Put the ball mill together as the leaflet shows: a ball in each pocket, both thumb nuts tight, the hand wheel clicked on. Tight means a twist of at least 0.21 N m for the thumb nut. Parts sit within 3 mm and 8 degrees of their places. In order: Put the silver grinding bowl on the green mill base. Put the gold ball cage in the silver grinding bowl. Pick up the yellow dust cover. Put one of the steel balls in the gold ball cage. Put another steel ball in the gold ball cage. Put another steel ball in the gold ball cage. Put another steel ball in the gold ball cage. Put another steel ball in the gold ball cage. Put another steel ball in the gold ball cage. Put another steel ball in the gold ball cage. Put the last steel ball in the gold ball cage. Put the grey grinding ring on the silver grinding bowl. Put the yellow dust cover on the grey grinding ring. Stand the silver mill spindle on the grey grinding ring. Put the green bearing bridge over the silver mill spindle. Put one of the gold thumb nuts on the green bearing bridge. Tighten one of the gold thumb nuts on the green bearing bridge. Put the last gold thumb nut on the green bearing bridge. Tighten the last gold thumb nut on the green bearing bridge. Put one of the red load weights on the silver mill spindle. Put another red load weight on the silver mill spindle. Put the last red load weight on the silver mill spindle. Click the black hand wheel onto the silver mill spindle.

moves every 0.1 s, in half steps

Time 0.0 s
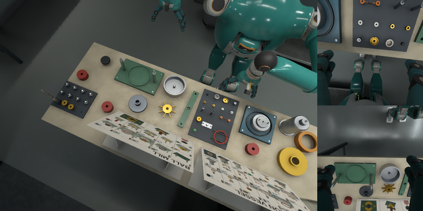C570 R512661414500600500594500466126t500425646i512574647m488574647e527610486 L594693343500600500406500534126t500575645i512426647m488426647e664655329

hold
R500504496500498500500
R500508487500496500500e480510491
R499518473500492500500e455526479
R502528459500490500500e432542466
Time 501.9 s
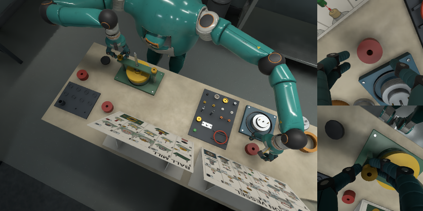C570 R451693392500600500599500515020t500476645i512506644m488519647e382650416 L615712277500600500450500586073t500545645i512455646m488455646e611652352

hold
Rt500501500i500504500m500503500
Rt500504500i500502500m500503500
hold
Ri500499500
hold
Rt500501500
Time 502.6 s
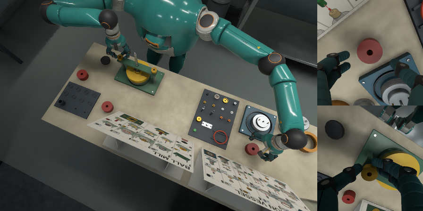C570 R451693392500600500599500515023t500477645i512510644m488524647e382650416 L615712277500600500450500586073t500545645i512455646m488455646e611652352

Rt500502499
hold
Rm500499500
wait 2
R500500500500494500500
R503500499500472500500t500502500
R505500498502450501500m500499500
R507500499502438501500
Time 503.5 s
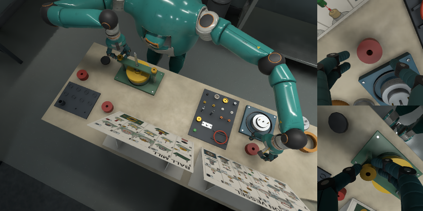C570 R451693392499600500594500534023t500476645i512510644m488523647e382651415 L615712277500600500450500586073t500545645i512455646m488455646e611652352

R507500499500436500500t500503499
R508500497500438500500t500505499
R503500499500512500500
Rt500507498
R504500500500518500500t500507498
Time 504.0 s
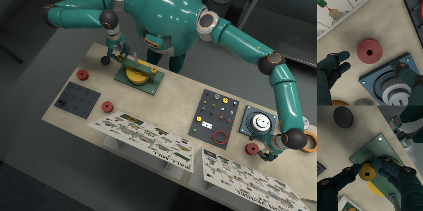C570 R451693392499600500586501550024t500475646i512510644m488523647e383652414 L615712277500600500450500586073t500545645i512455646m488455646e611652352

R503500499t500507498
Rt500508497
R503500499500504500500t500508497
R504500500500518500500t500508497e498476508
R504498500498532499500e495466515
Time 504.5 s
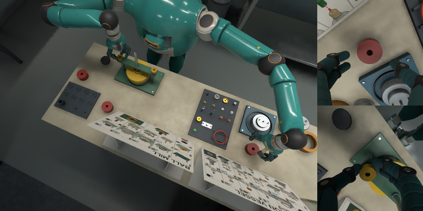C570 R451693392499600501591501542024t500476645i512510644m488526648e383651415 L615712277500600500450500586073t500545645i512455646m488455646e611652352

R503498499498538499500t500508498m500496499e497476512
R503498499498540499500
R502498496498542499500t500508498m500492498
R503498495498538499500t500508498m500490498
R501498489498526499500m500489497
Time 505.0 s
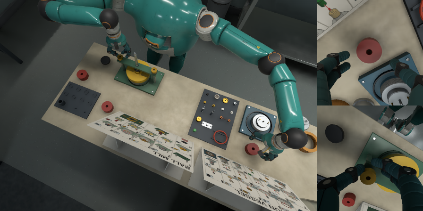C570 R451693394499600502599501512020t500482644i512510644m488528648e382647417 L615711278500600500450500586073t500545645i512455646m488455646e611653352

R500498487t500503499m500488497
Rt500501499m500487496
Rm500486496
Rt500498501i500500502m500491497
R499498488496504500500t500496502m500495498
R499498493t500496502i500499502
Ri500497501m500497499
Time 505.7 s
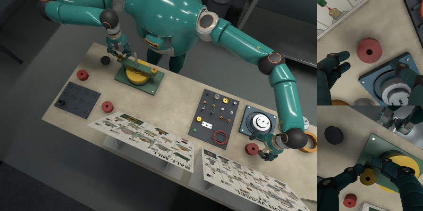C570 R452693394499600502599500511023t500479645i512510646m488528648e382646417 L615712277500600500450500586073t500545645i512455646m488455646e611653352

R500498496498502499500i500495500
Ri500497500m500497499
R499498497t500507498i500496498m500492498
Rt500515495i500491495m500485496
Rt500522490i500485492m500479493
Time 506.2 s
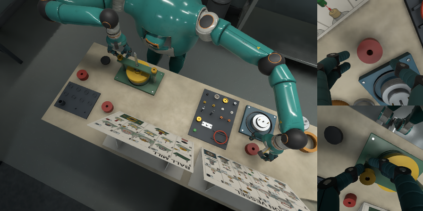C570 R452693394500600502599500511016t500482644i512504645m488527647e382646417 L615712277500600500450500586073t500545645i512455646m488455646e611653352

R499500497t500520491i500487493m500479493
Rt500516492i500492496
R501498494499500502500t500513494i500491496m500484495
R501498498t500513494
Ri500490496
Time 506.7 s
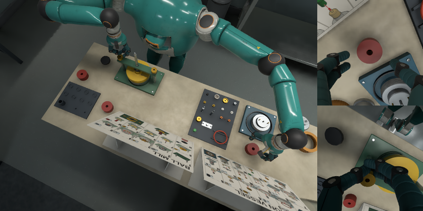C570 R452693395499600502599501512000t500493641i512497642m488513643e382646417 L615712277500600500450500586073t500545645i512455646m488455646e611653352

Rt500513494i500489495m500490496
Rt500513494i500488495m500490497
R499500497i500487494
Rt500513493m500489496
Ri500486493m500489496
R496500498t500512494i500485493
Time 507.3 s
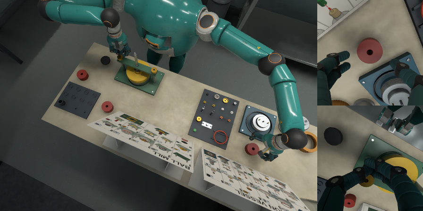C570 R452693395499600502599501512000t500497640i512498644m488509644e382646417 L615712277500600500450500586073t500545645i512455646m488455646e611653352

R498500499
R498500499500502500500t500512494m500489496
Rt500513493i500485492
Rm500489496
Rt500513492
R498500499t500513492m500489495
hold
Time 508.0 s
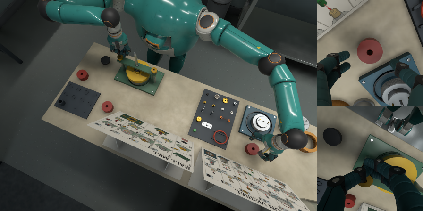C570 R453693395500600502599500511000t500498641i512497645m488507644e382646416 L615712277500600500450500586073t500545645i512455646m488455646e611653352

hold
Rt500514492
R497500501
hold
R498498499
hold
hold
R498500499
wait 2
R498498499
R499498502t500513492
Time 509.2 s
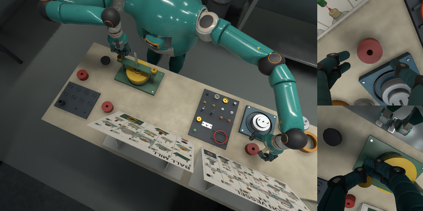C570 R453693395499600502599500511000t500498641i512497645m488506643e382646416 L615712277500600500450500586073t500545645i512455646m488455646e611653352

R498498504t500507496i500493495m500495498
R498498504t500497501i500505500m500501501
Rt500482504i500515501m500514503
Rt500480504i500520502m500517503
Rt500481503i500518502
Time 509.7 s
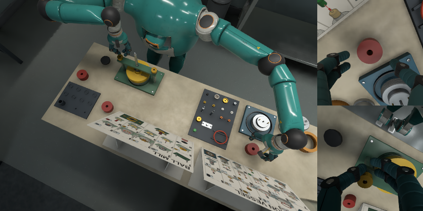C570 R453693396499600502599501511016t500482645i512512646m488518646e382646417 L615712277500600500450500586073t500545645i512455646m488455646e611653352

Rt500491501i500515501m500508501
hold
hold
Ri500502500
Rt500496500i500504500m500504500
Rt500492500i500508500m500508500
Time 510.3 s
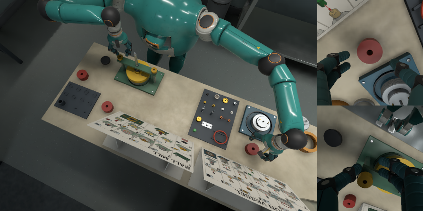C570 R453693396499600502599501511030t500476646i512523646m488523647e382646417 L615712277500600500450500586073t500545645i512455646m488455646e611653352

hold
Rt500495500
hold
Rm500501500
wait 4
R499500497500496500500
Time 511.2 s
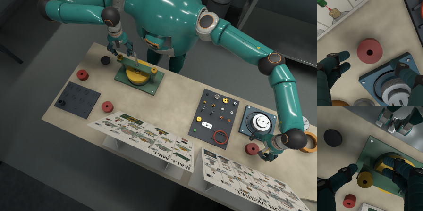C570 R453693396499600502599501511045t500468646i512531647m488531647e382646417 L615712277500600500450500586073t500545645i512455646m488455646e611653352

R499500493498490499500
R499500488498482499500
R497500483498476499500
R494500480498470499500
R491500476498466499500
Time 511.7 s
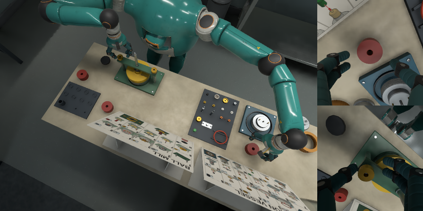C570 R452693392500600500595500532045t500468646i512531647m488531647e382648416 L615712277500600500450500586073t500545645i512455646m488455646e611653352

R494498480498462499500
R496500485498462499500
R499500493500464500500
R499500497500464500500
R500500500500462500500e500500500
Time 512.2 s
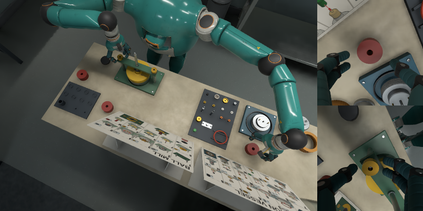C570 R451692389501600500580500560045t500468646i512531647m488531647e382651415 L615712277500600500450500586073t500545645i512455646m488455646e611653352

R500500500500462500500
R500500500500462500500
R500500500500462500500t500501500i500499500
R500500500499464502500
R500500500500464500500e498494504
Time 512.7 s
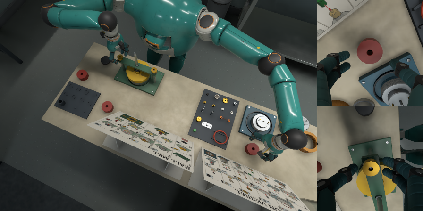C570 R450692389500600500552500586045t500469646i512530647m488531647e383652414 L615712277500600500450500586073t500545645i512455646m488455646e611653352

R499500502500462500500e498484510
R499500502500462500500m500499500e499490506
R500502500500462500500
R501502498500462500500
R498498499500464500500
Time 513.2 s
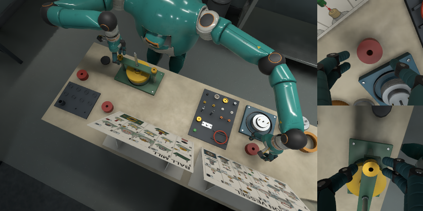C570 R450693389501600500522500598044t500469646i512530647m488530647e382651415 L615712277500600500450500586073t500545645i512455646m488455646e611652352

R500498500500464500500
R500500500498464499500
R500502500500462500500e499494502
R500500500500462500500e499482506
R500498500500462500500t500501500m500499500e497488505
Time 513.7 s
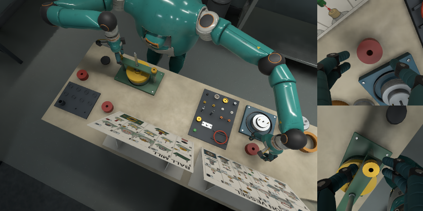C570 R450692389501600500483500599044t500469646i512530647m488530647e382651415 L615712277500600500450500586073t500545645i512455646m488455646e611652352

R499498502500464500500i500499500
R499502502500468500500
R500500500500472500500
R500500500500474500500
R500500500500478500500
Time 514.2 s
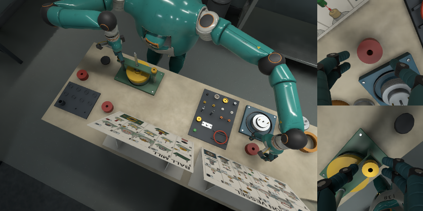C570 R450692389501600500456500590042t500470646i512529647m488529647e382651415 L615712277500600500450500586073t500545645i512455646m488455646e611652352

R500500500500484500500
R500500500500488500500
R500500500500492500500
hold
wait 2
R501500503t500505500i500496500m500496500
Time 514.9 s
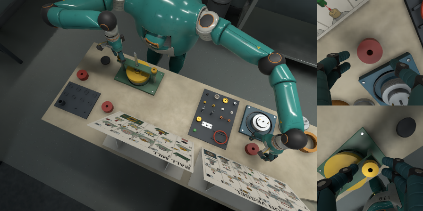C570 R450692389501600500449500586042t500470646i512529647m488529647e382652415 L615712277500600500450500586073t500545645i512455646m488455646e611652352

Ri500495500m500495500
R501500503t500505500i500495500m500495500
Rt500505500i500495500m500495500
Rt500505500i500495500m500495500
Rt500505500i500495500m500495500
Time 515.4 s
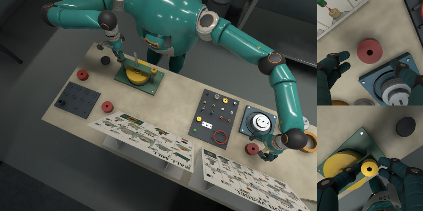C570 R450692389501600500450500586029t500476646i512522647m488522647e382652415 L615712277500600500450500586073t500545645i512455646m488455646e611652352

Rt500500499i500495500m500495500
Rt500499499i500495500m500495500
Ri500495500m500495500
Ri500495500m500495500
Ri500501500m500495500
Rt500504499i500497499m500497499
Rt500514496i500490496m500491496
Rt500518493i500486494m500488494
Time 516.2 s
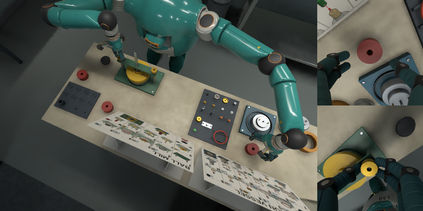C570 R450693389501600500449500586020t500478645i512516646m488514646e382652415 L615712277500600500450500586073t500545645i512455646m488455646e611652352

Rt500517494i500487495m500487495
Rt500518493i500485494m500486494
Rt500520493i500484494m500484494
Rt500523490i500481492m500482492
R498500499498506499500
R498500499498514499500
R498498499500516500500
R499498497500516500500
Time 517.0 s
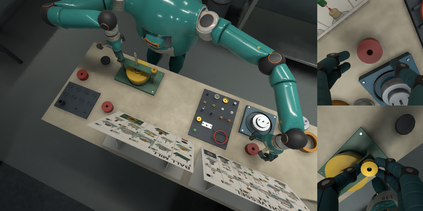C570 R450693389501600500455501590019t500478645i512515646m488514646e382652415 L615712277500600500450500586073t500545645i512455646m488455646e611652352

R501498498500518500500
R500498500500518500500
R500500500500514500500
R500500500500510500500
R501498498500506500500i500483493m500479491
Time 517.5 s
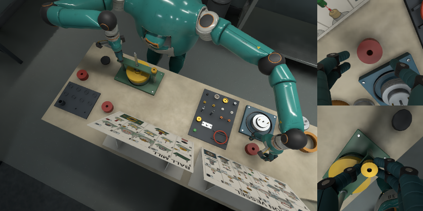C570 R450693389501600500466500594019t500478645i512514646m488515646e382651415 L615712277500600500450500586073t500545645i512455646m488455646e611652352

R501498498500506500500
R503500499500506500500
R503500499500508500500
R503500499498512499500
R503500499498514499500
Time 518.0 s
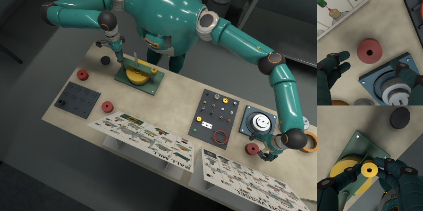C570 R450693389501600500473500596019t500479644i512513646m488516647e382651415 L615712277500600500450500586073t500545645i512455646m488455646e611652352

R503500499500516500500
R503500499500516500500
R504500500500514500500i500485494
R504500500500510500500
R503500499500508500500
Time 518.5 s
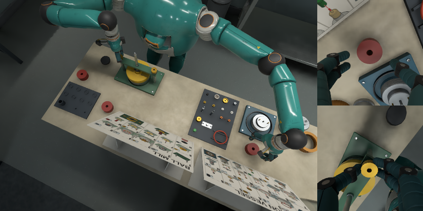C570 R450693390500600500485500599018t500479644i512513646m488515647e382650415 L615712277500600500450500586073t500545645i512455646m488455646e611652352

R503500499500506500500
R504498500500506500500
R504500500498506499500
R503500499498508499500
R503498499500508500500
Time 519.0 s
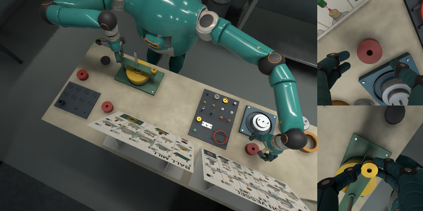C570 R450693390500600500489501599018t500479644i512512646m488516647e382650416 L615712277500600500450500586073t500545645i512455646m488455646e611652352

R504500500500506500500
R504500500500506500500
R505498498501508498500
R505500498501508498500
R504500500498506499500
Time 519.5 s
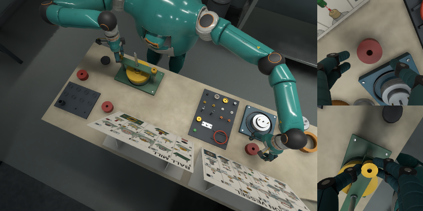C570 R449693390500600500495500600018t500479644i512512646m488516647e382650416 L615712277500600500450500586073t500545645i512455646m488455646e611652352

R502500501500498500500
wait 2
Rt500522491i500487494m500478490
hold
R503500499500502500500
R503500499500504500500
